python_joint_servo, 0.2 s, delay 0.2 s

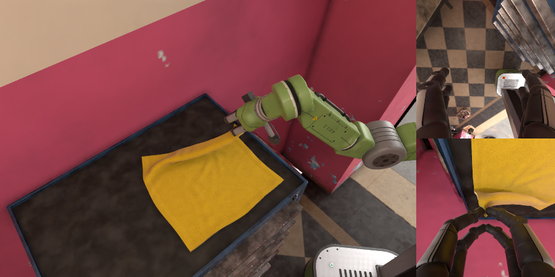R joints -7 9 60 62 104 132 79, 640 -239 1071, 43 -40 -81, 68 73 0, 0, tips 18 -8 147, 18 8 146, -18 4 147, -18 -5 147. L joints 24 38 70 9 73 -162 138, 576 419 1107, 0 0 -100, 0 -100 0, 126, tips 18 74 147, 18 -74 147, -18 -74 147, -18 74 147. Torso joints 707. Camera 650 323 1722, 7 -60 -79, -99 -11 -1
right.servo_j([-0.130, 0.165, 1.044, 1.086, 1.818, 2.296, 1.374])
right.gripper.move(0.000)
right.move_thumb(0.018, -0.008, 0.147)
right.move_index(0.018, 0.008, 0.146)
right.move_middle(-0.018, 0.004, 0.147)
right.move_ring(-0.018, -0.005, 0.147)
left.servo_j([0.423, 0.669, 1.230, 0.157, 1.270, -2.834, 2.417])
left.gripper.move(0.126)
left.move_thumb(0.018, 0.074, 0.147)
left.move_index(0.018, -0.074, 0.147)
left.move_middle(-0.018, -0.074, 0.147)
left.move_ring(-0.018, 0.074, 0.147)
torso.move(0.707)

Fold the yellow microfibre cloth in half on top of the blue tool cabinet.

right.servo_j([-0.331, -0.137, 1.092, 1.323, 1.622, 2.314, 1.509])
right.move_thumb(0.018, 0.021, 0.129)
right.move_index(0.018, -0.029, 0.120)
right.move_middle(-0.018, -0.034, 0.117)
right.move_ring(-0.018, 0.034, 0.117)
left.servo_j([0.422, 0.671, 1.227, 0.159, 1.269, -2.833, 2.417])
